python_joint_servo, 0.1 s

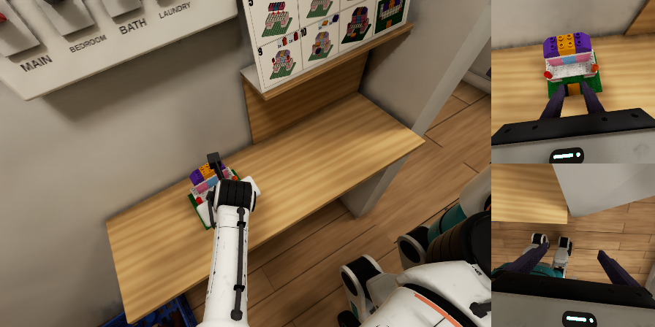R joints 117 52 -79 125 -56 106 -100, 299 -197 282, 0 0 -100, 0 -100 0, 128. L joints 91 102 -105 124 64 -55 39, 403 469 53, 47 7 -88, 14 -99 0, 43. Torso joints 286. Base. Camera 81 463 652, 56 -13 -82, -39 -91 -13
right.servo_j([2.047, 0.912, -1.371, 2.187, -0.982, 1.849, -1.751])
right.gripper.move(0.128)
left.servo_j([1.580, 1.781, -1.831, 2.171, 1.115, -0.954, 0.676])
left.gripper.move(0.043)
torso.move(0.286)
base.move(0.000, 0.000, 0.000)

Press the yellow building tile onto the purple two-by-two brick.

left.servo_j([1.624, 1.790, -1.675, 2.173, 1.342, -1.226, 0.564])
left.gripper.move(0.078)
